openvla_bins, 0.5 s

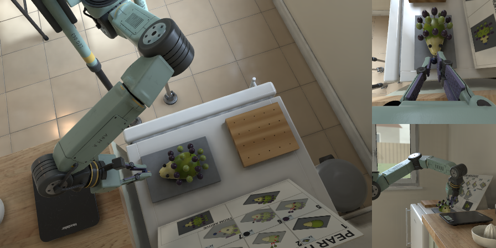R -127 135 754, 64 11 76, 26 90 -35, 13. Base. Camera 1699, -6 -32 -94

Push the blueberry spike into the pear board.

137 139 154 138 147 125 20 128 128 128
